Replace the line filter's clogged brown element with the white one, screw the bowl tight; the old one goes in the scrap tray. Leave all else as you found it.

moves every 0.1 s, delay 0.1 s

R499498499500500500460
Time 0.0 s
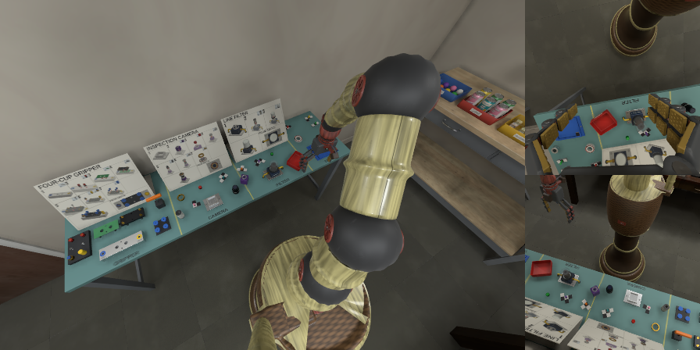C558 R565694383500600499406499465132e551549312

R495501502501512500460
R488506508501530500460
R479512514501541500500
R472516519501544500460
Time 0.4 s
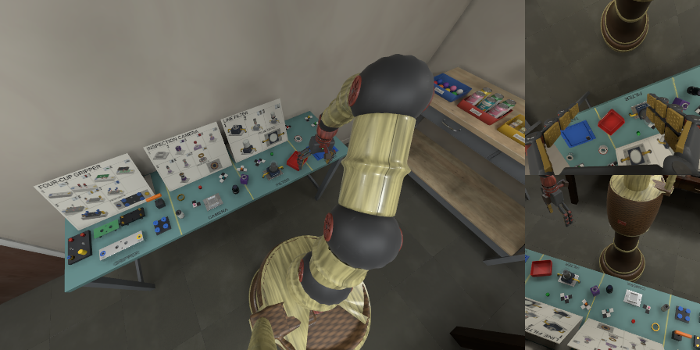C558 R560697387500600500400500501121e549551316

R468519523500545500460
R465521525500545501500
R464522527501545501500
R464522527502545501500
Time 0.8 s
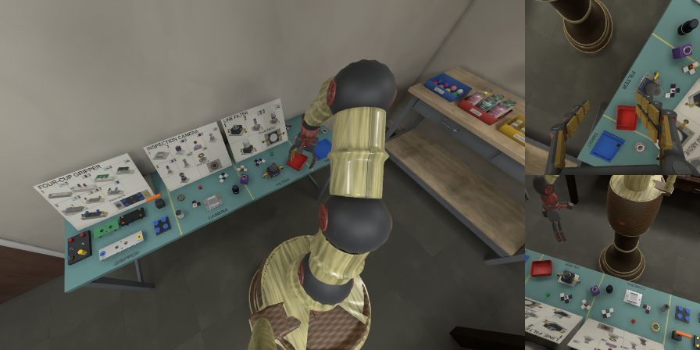C558 R549705396500600499417501556090e546557324

R463522526502545501500
R463523526501545501500
R464525526501545501500
R465527526501545501500
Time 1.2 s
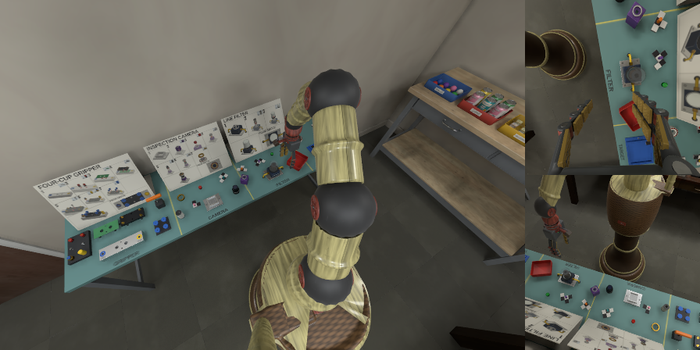C558 R534716407501600499470501595081e538567335

R468528523501545501500
R472527520502546501500
R479525515502546501500
R487523509502545501500
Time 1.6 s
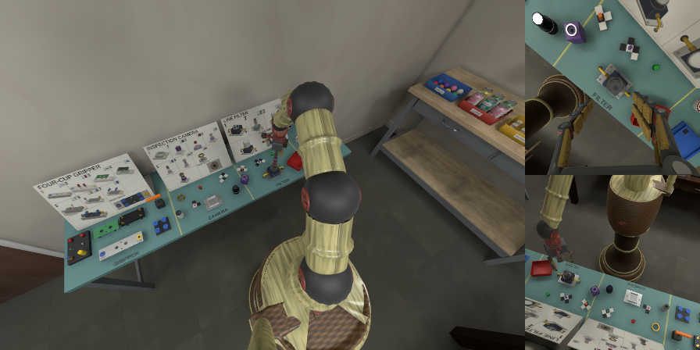C558 R521729417501600499543501590081e530582346

R494516504501533501500
R498506501501516501500
hold
hold
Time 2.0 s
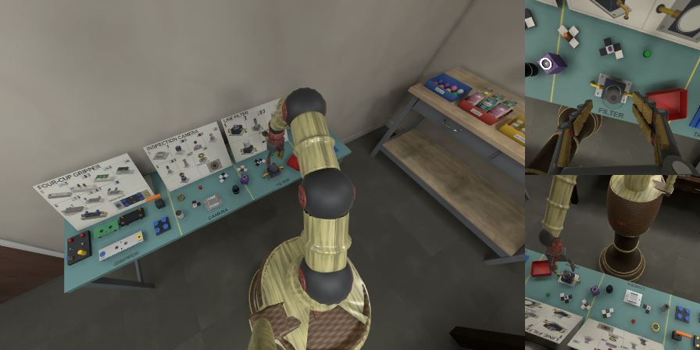C558 R519734419500600500569500573081e529586348

hold
hold
hold
R500497499
hold
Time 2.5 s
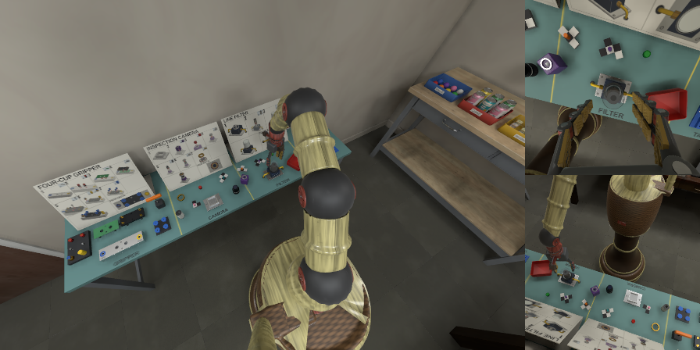C558 R519734419500600500568500573081e529586349

hold
hold
R501500498500500500482
R502507498
R502516498500500499500
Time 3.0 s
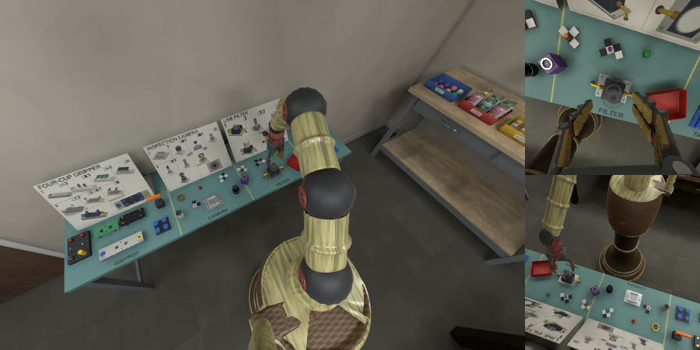C558 R519734419500600500568500573081e529586349

R502524499
R501527499500500500477
R501524498
R500518498
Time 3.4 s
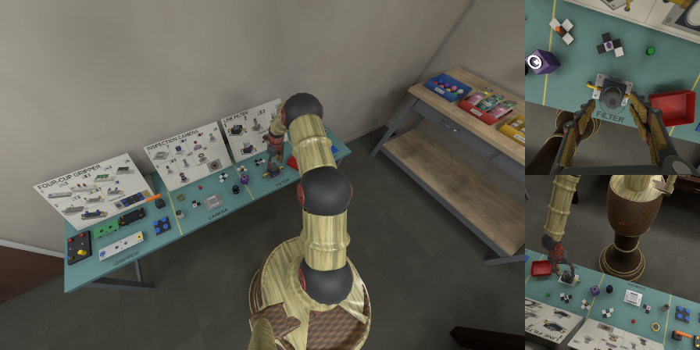C558 R519743419500600499568500573066e529592352

R500509498
hold
hold
R500498499501500500482
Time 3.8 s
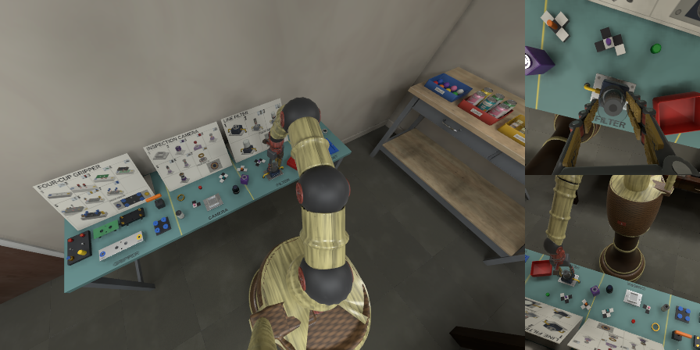C558 R520749418500600499568500573057e529596353

hold
hold
hold
hold
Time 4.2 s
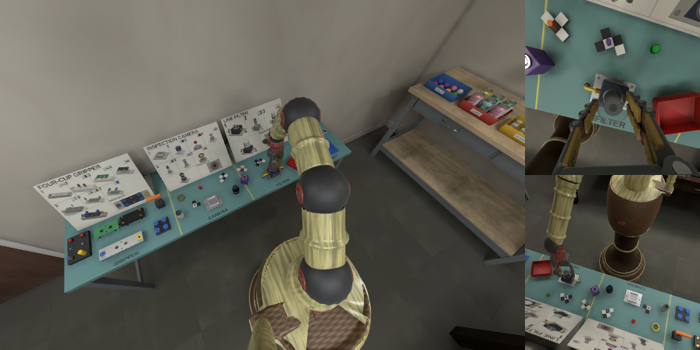C558 R519749418500600500568500573057e529596353

hold
hold
hold
hold
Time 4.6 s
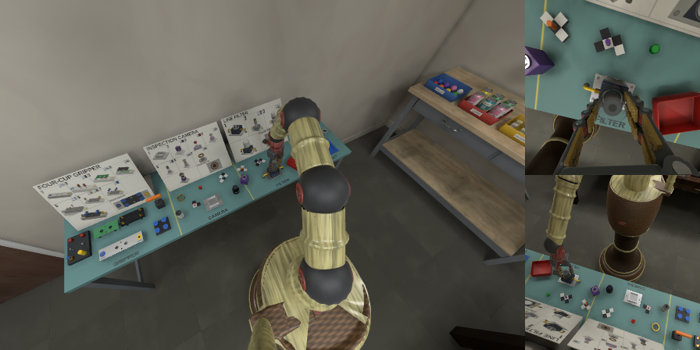C558 R519749418500600500568500573050e528596353

hold
hold
hold
R499498498500478500500
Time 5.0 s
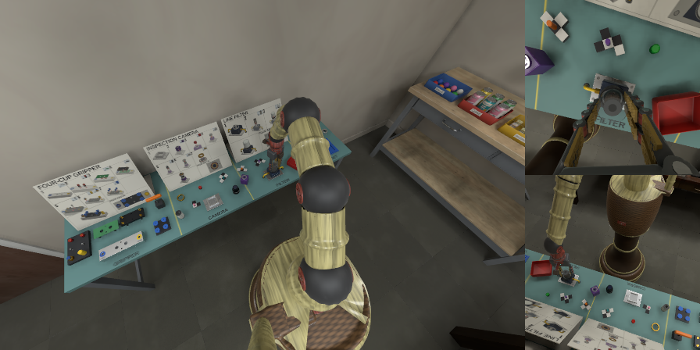C558 R520749418500600500568500573049e528596353

R499498498500455499500
R499498498499443499500
R499498497500442499500
R499498497500443499500
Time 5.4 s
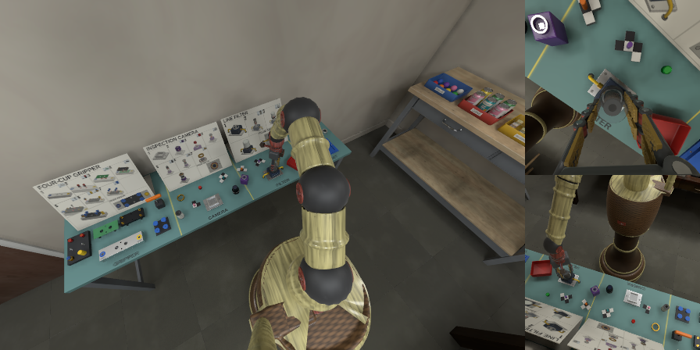C558 R519749418500600500524500597049e528596353

R498498496500444499500
R498498495500443499500
R499498495500443499500
R499498494500443499500
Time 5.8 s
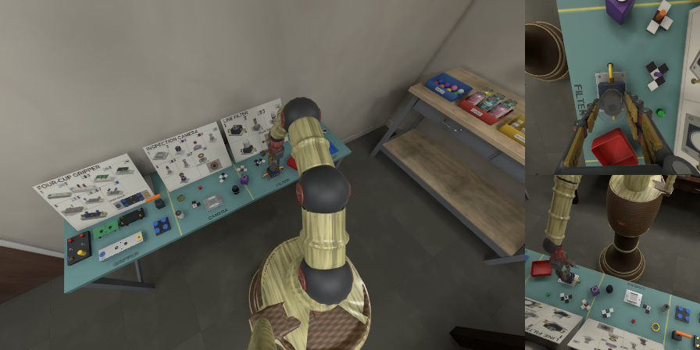C558 R519749419500600500445500584049e528596352

R499498494499443499500
R500498493499443499500
R501498493499444499500
R501498493499444498500
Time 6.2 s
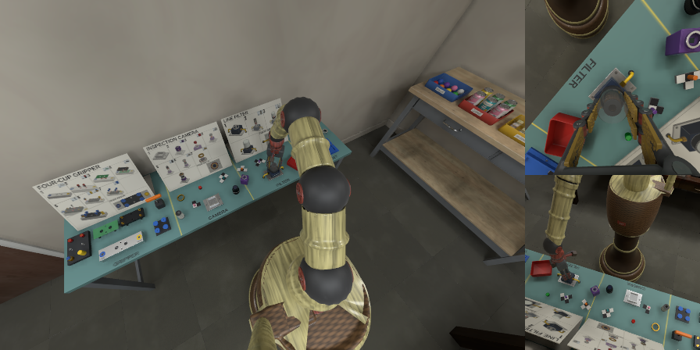C558 R519748419499600501400499506049e529595352

R502498493499443498500
R502498493499443498500
R503498494499443498500
R503498494500444497500
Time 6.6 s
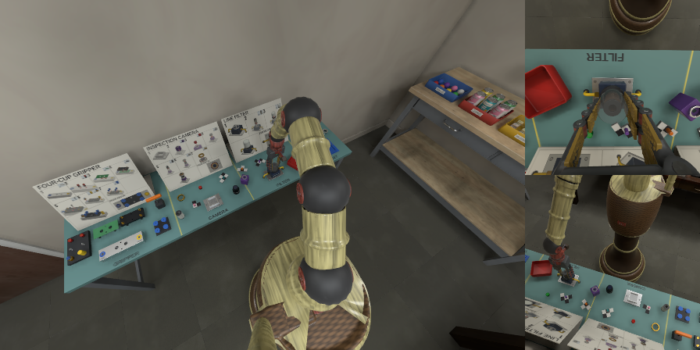C558 R519748418499600501421499439049e530595352

R503498494500444497500
R504498495500443497500
R504498495501443498500
R504498496501443498500
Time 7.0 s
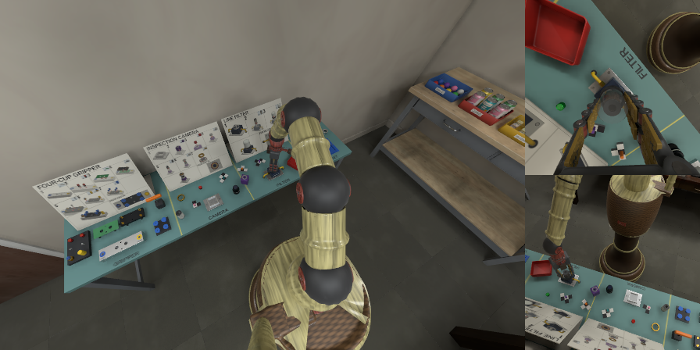C558 R519748418499600499490499400049e530596352

R504498496501444498500
R504498497501444498500
R504498497501447498511
R504498498501466499500
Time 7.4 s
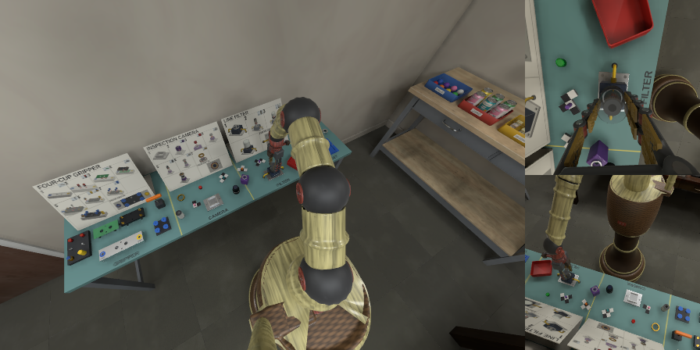C558 R519748418500600499573500432049e529596353

R504498498500487499500
hold
R502498499
R500498500501500500500
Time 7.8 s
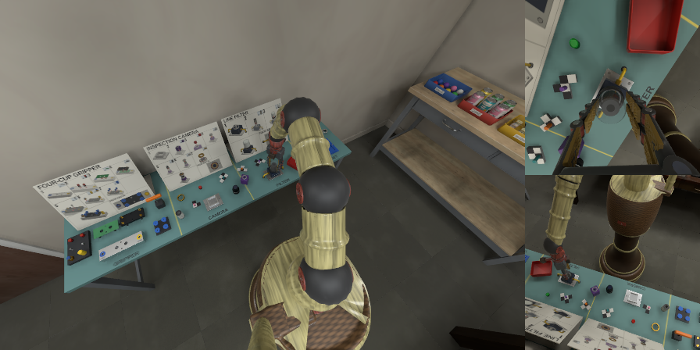C558 R520748418500600499585499448060e529596353

R499499500501504500500
R500499499500523500500
R500498499500543500500
R500498499500553500500
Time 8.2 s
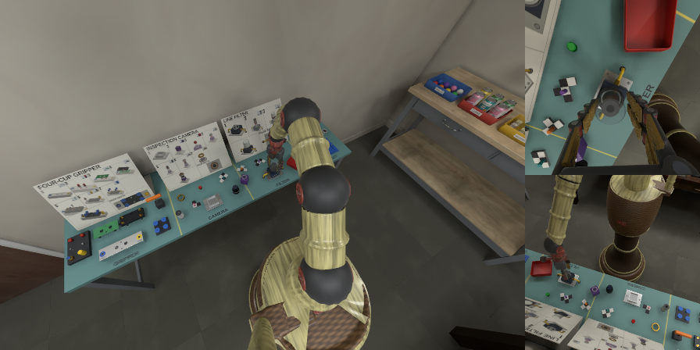C558 R520748418500600500578500437060e529596353

R500498499501556500500
R500498499501556501500
R500498499500556501500
R501498499500556501500
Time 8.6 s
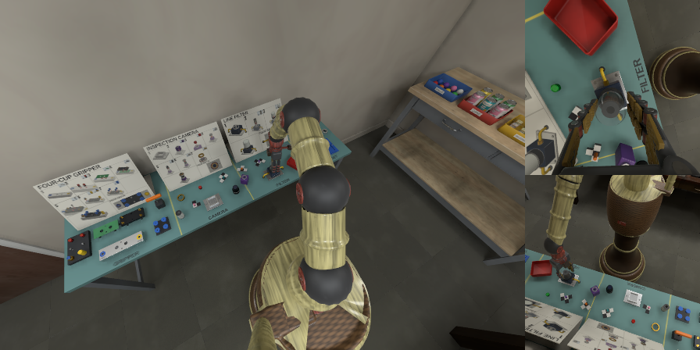C558 R519748418500600500509500400060e529596353

R500498499500556500500
R500498499500556500500
R500498499500556500500
R500499499500556501500
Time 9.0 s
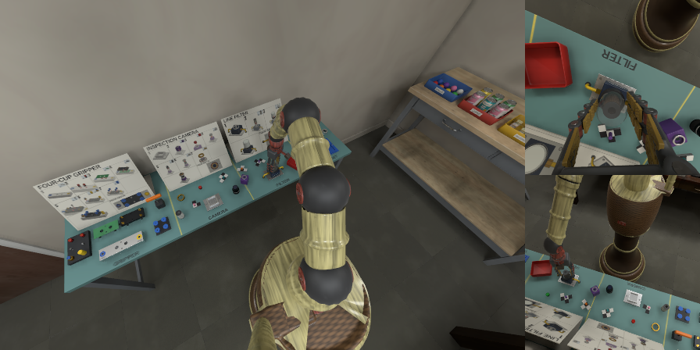C558 R519748418501600500433500426060e528596353

R500498499501555501500
R501498499500555500500
R500498498500556500500
R500499498500556501500
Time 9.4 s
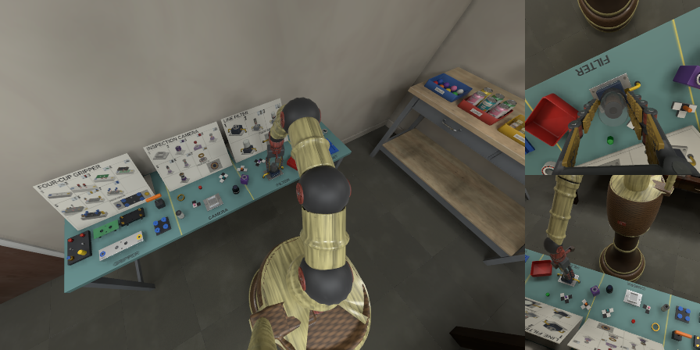C558 R520748419500600500400500498060e529596353

R500498499501556501500
R500498499500556500500
R500498499500556500500
R500499499500556501500
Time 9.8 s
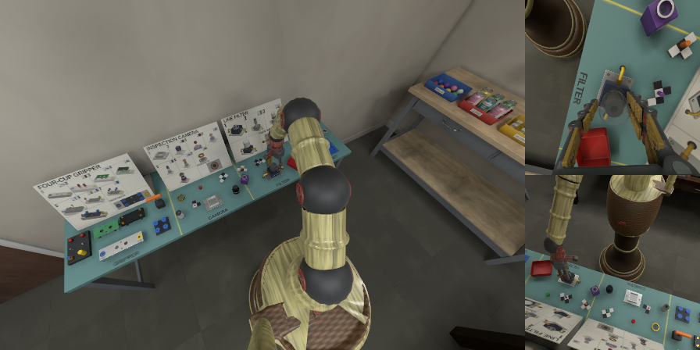C558 R519748418501600500430501572060e528596353

R500498499501556501500
R500498498501555500500
R500498498500555500497
R500498499500556501500
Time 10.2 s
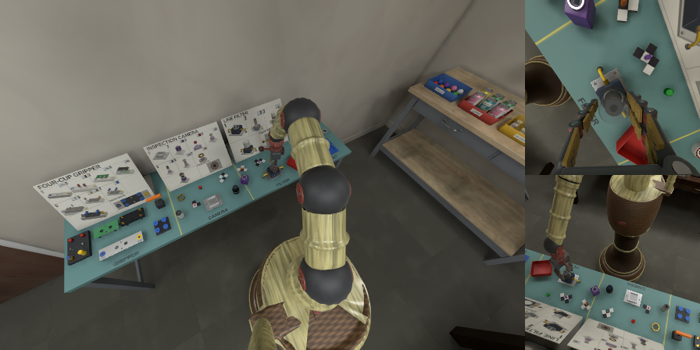C558 R519748418501600500505500600060e528596353

R500498499500552501500
R500498499501533500500
R500499499501513500500
R500499499500502500500
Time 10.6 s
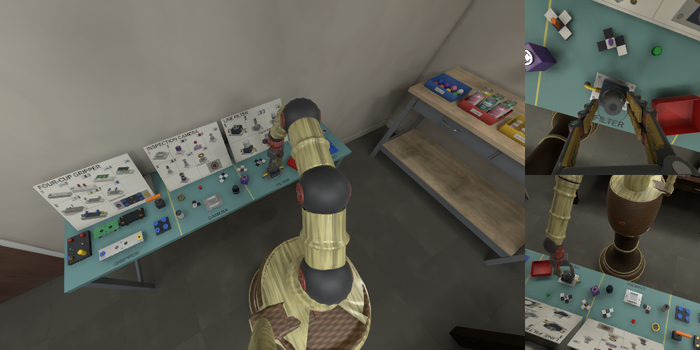C558 R520748418500600500567500574057e529596353

R500498499500499500482
R500498499
R500498498500500500500
hold
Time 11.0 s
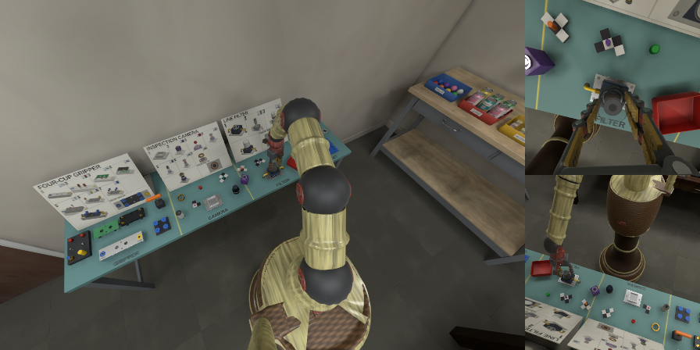C558 R519748419500600500568500573050e529596353

hold
hold
hold
hold
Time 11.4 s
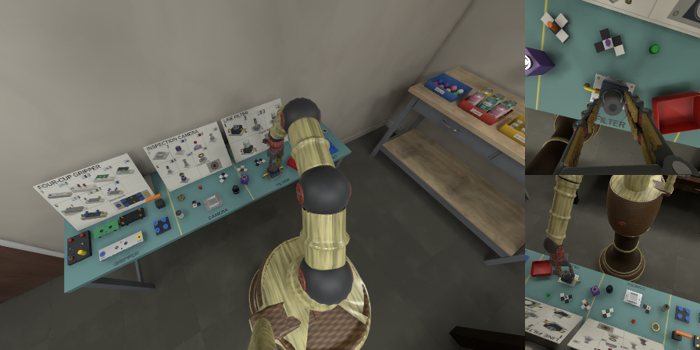C558 R519748418500600500569500573049e529596353

R500498498500477500500
R500498498500454500500
R500498498500444499500
R500498498500444499500
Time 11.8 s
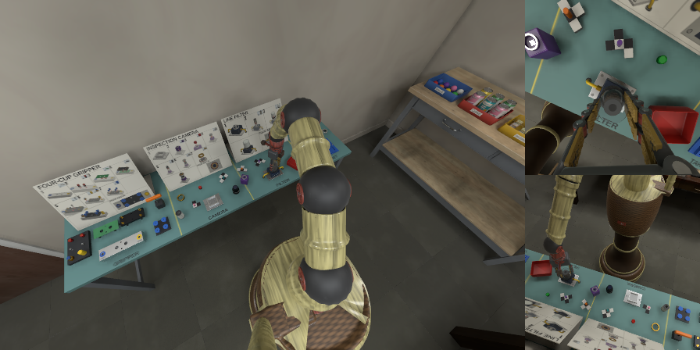C558 R520748418500600500543500590049e529596352

R499498497500444499500
R499498497500443499500
R499498496500443499500
R499498496500443499500
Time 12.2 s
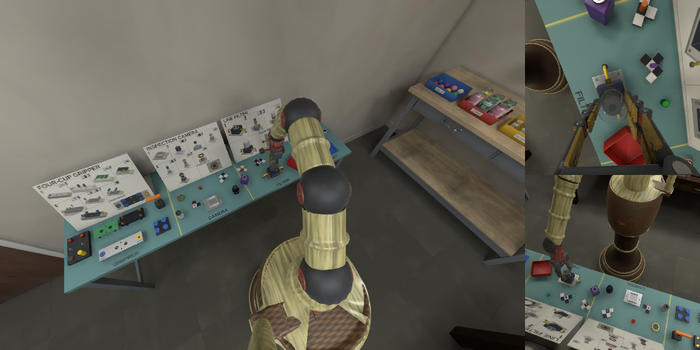C558 R520748419500600500463500593049e529596352

R500498495500443499500
R500498495500443499500
R500498494499443499500
R500498494499443499500
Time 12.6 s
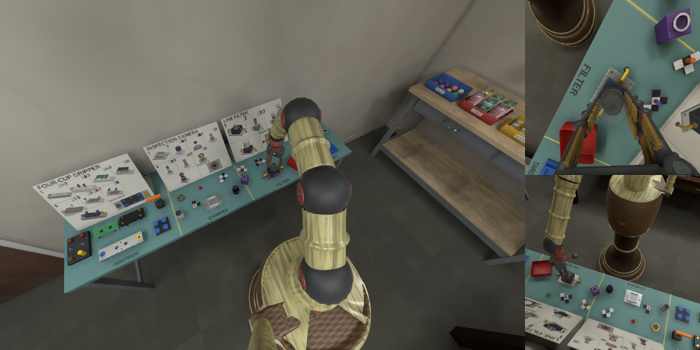C558 R520748419500600501404500527049e529595352

R501498494499444498500
R501499494499444498500
R502499494499443497500
R502499494499443497500
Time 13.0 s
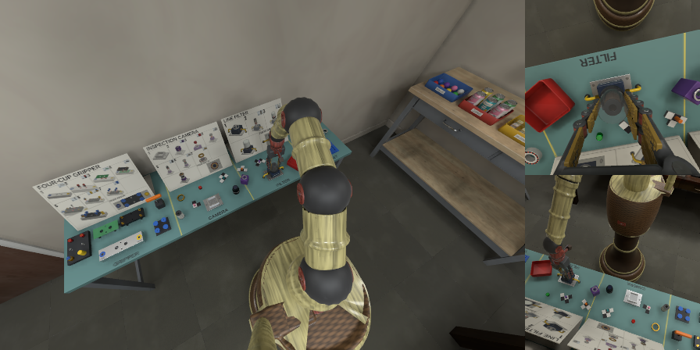C558 R519748419498600501415499448049e530595352

R503498494499443497500
R503498494500443497500
R503498494500443497500
R504498495501443497500
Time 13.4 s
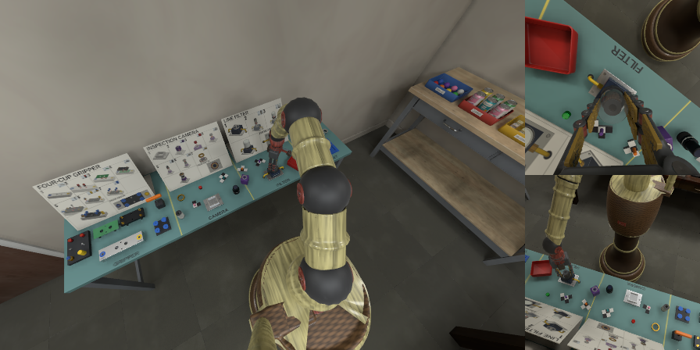C558 R519748418498600500470499405049e530596352

R504498495501444498500
R504498496501444498500
R504498496501443498500
R504498497501447499511
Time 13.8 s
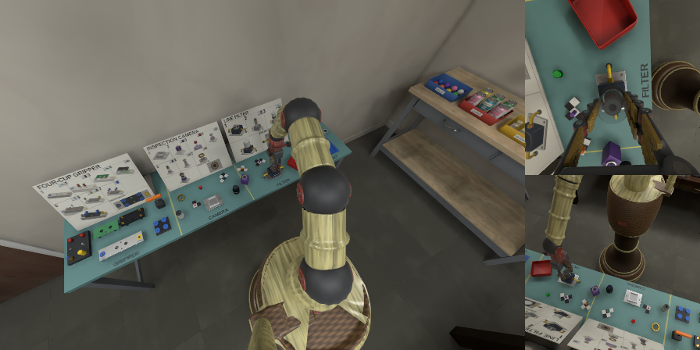C558 R519748418499600499549499413049e530596352

R504498497501466499500
hold
hold
R504498498500500500500
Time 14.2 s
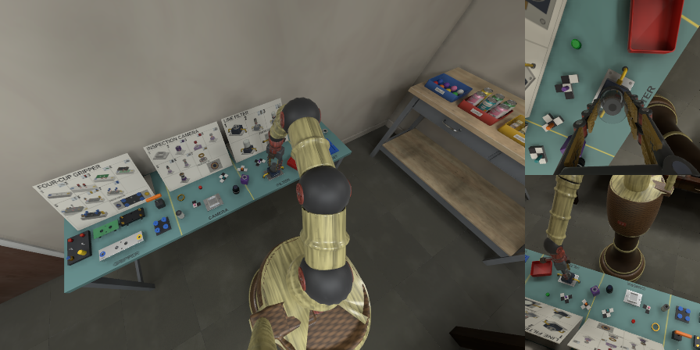C558 R519748418500600500585500448049e529595352

hold
R500498500500503500500
R499499500500522500500
R500499500501543500500
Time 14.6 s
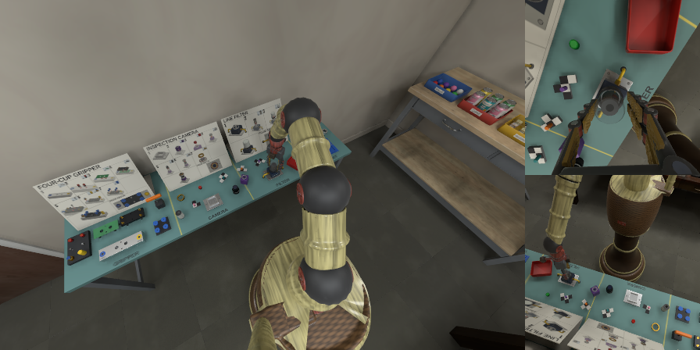C558 R519748418500600499584500446060e529596353

R500498499501554500500
R500498499500556500500
R500498499500556500500
R500499499500556501500
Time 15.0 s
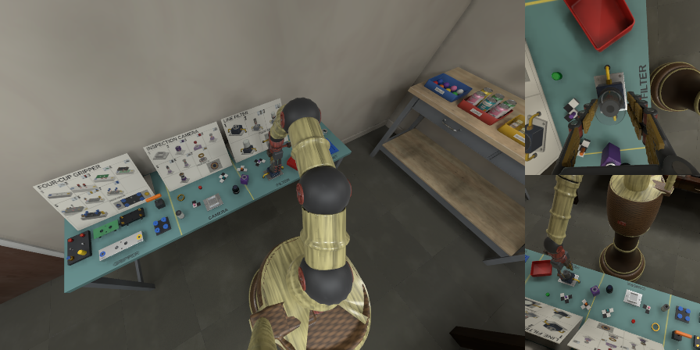C558 R519748418500600500529500404060e529596353

R500498499501556501500
R501498499500556500500
R500498499500556500500
R500498499500556501500
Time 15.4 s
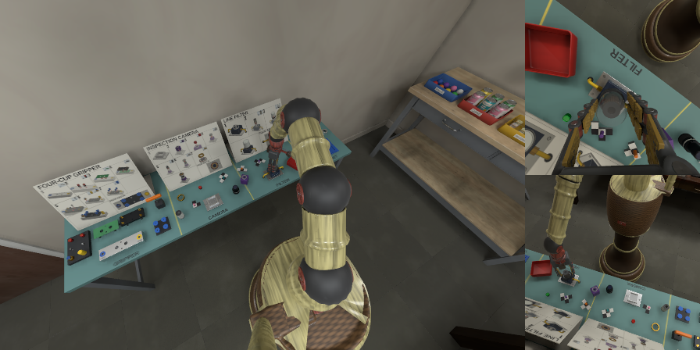C558 R520748418501600500441500419060e528596353

R500498499500556501500
R501498499500556500500
R500499499500556500500
R500498499501556501500
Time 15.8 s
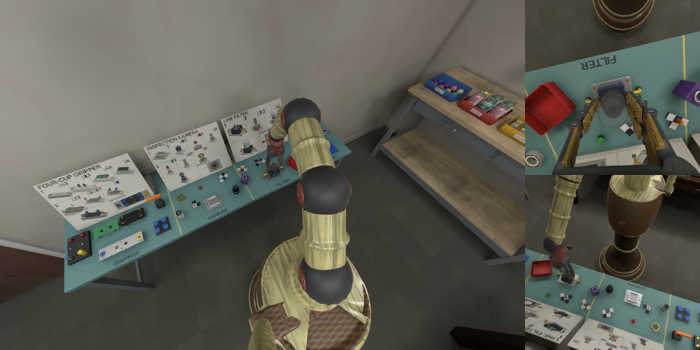C558 R520748418500600500402500478060e529596353

R500498498501555501500
R500498498500555500500
R500498499500556500500
R500498500500556501500
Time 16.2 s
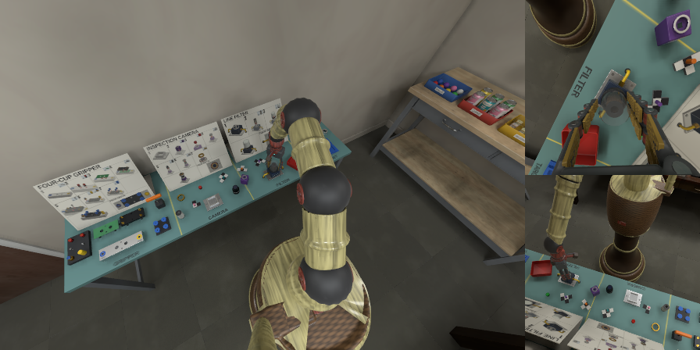C558 R520748418500600500417500556060e529596353

R500498499500556501500
R500499498500556501500
R500498499501556500500
R500498499501556500497
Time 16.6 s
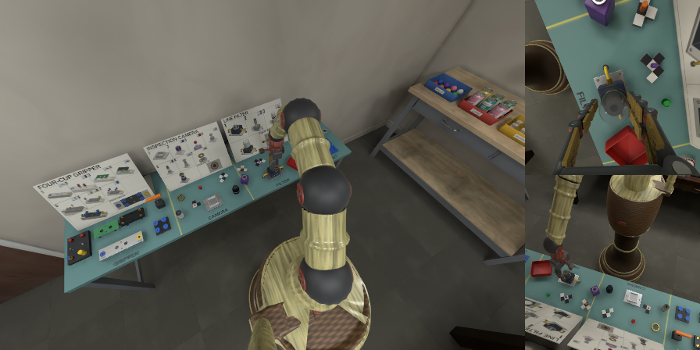C558 R519748418500600500485500599060e529596353

R500498499500555501500
R500499498500552501500
R500498499500533500500
R500498499500512500500
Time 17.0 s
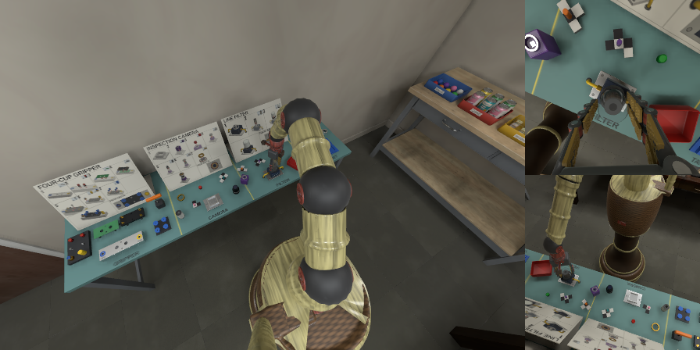C558 R520748418500600500560500580059e529596353

R500498499
R500499499500500500482
R500498499
hold
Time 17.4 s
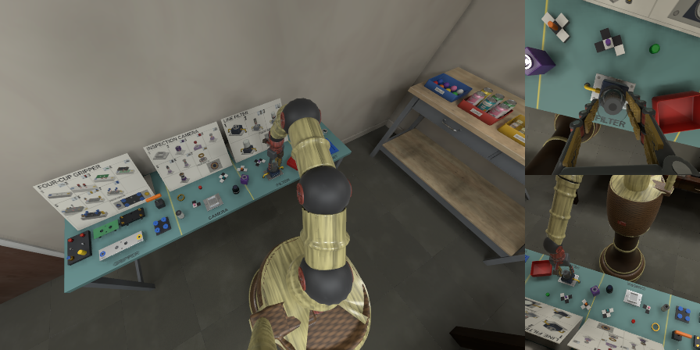C558 R520748418500600499569500573054e529596353

hold
hold
hold
hold
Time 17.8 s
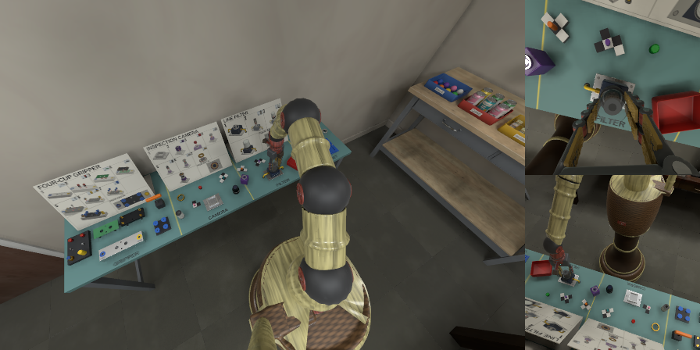C558 R520748418500600499569500573050e529596352

hold
R500498498500477500500
R500498498500454500500
R499498498500444500500
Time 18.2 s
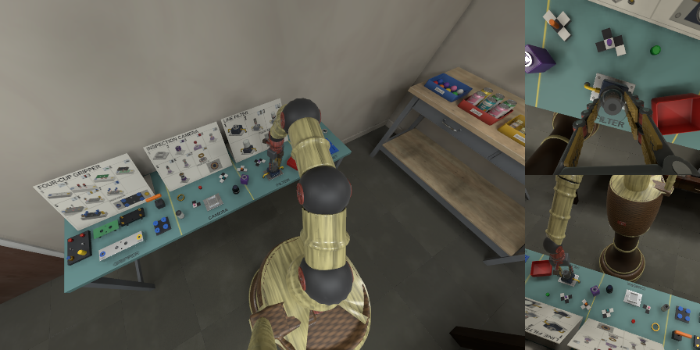C558 R520748418500600500560500580050e529596352

R499498497500444499500
R499498497500444499500
R499498496500443499500
R499498496500443500500
